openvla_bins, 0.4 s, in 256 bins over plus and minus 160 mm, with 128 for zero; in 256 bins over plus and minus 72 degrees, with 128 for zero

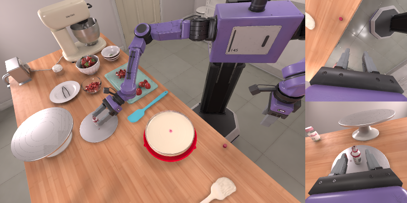R -273 84 794, -73 68 -5, -59 -59 54, 55. L 416 59 579, 10 62 78, 47 -72 51, 40. Camera 1593, -10 -62 -78

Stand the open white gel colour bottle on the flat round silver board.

143 85 98 128 128 128 149 128 128 128 128 128 128 109
